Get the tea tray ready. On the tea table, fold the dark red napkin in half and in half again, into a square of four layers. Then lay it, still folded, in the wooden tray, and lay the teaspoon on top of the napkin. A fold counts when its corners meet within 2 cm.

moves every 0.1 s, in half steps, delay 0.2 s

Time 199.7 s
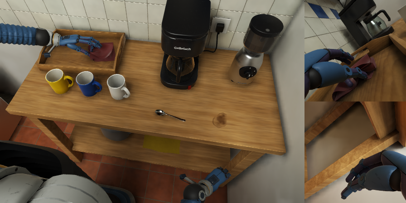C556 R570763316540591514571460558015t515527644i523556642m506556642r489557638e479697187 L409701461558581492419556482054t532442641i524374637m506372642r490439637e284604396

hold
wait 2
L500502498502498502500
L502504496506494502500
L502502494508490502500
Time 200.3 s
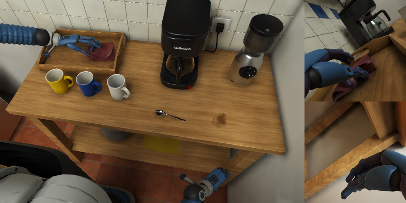C556 R570763316540591514571460558015t515527644i523556642m506556642r489557638e479697187 L409701461557581492419556482054t535442641i524374637m506372642r490439637e284604396

L502502494508490502500
L502502496506494500500
hold
L500502498
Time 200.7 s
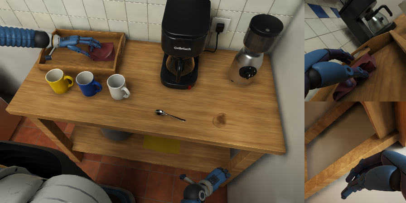C556 R570762316540591514571460558015t515527644i523556642m506556642r489557638e479697187 L409701461557582500419556481054t535442641i524374637m506372642r490438637e281606394

hold
L500502498
hold
L500504498
L500504498500498502500
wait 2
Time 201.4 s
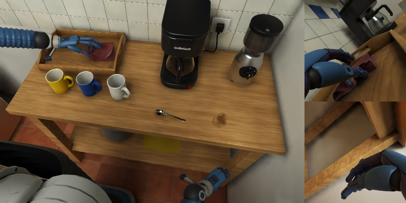C556 R570762316540591514571460558015t515527644i523556642m506556642r489557638e479697187 L409701461557582501420557481053t535441641i524374637m506372642r490438637e280607394

hold
L500504498502500500500
L500506496
L500506496502500502500
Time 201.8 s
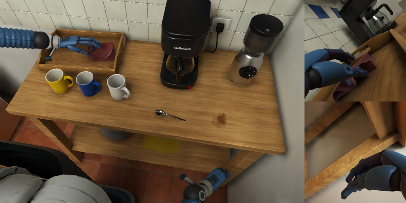C556 R570763316540591514571460558015t515527644i523556642m506556642r489557638e479697187 L409701461557582502420556481053t535441640i524374637m506372642r490438637e280607394

L500506498504500502500
hold
L500506496500500502500
Lt500502501
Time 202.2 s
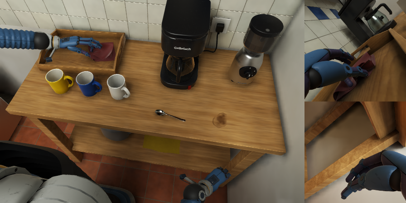C556 R570762316540591514571460558015t515527644i523556642m506556642r489557638e479697187 L409701461557582504420557483051t535439640i524374637m506372642r490438637e279608393

hold
Lt500501501
Lt500499500
Lt500497499
